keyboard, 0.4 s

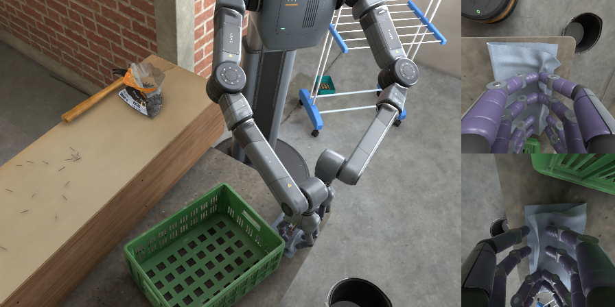R 313 1323 764, 0 100 0, -82 0 57, 26, tips 22 -23 176, 22 22 176, -22 22 176, -22 -23 176. L 372 1330 861, -7 99 -11, 82 0 -57, 0, tips 22 9 174, 22 -8 174, -22 -7 174, -22 7 174. Camera 1354, 5 76 65, 100 -7 0

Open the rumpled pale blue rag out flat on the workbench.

R> f2 w2 x15 thumb 0 3 0 index 0 -4 0 middle 0 -3 0 ring 0 3 1
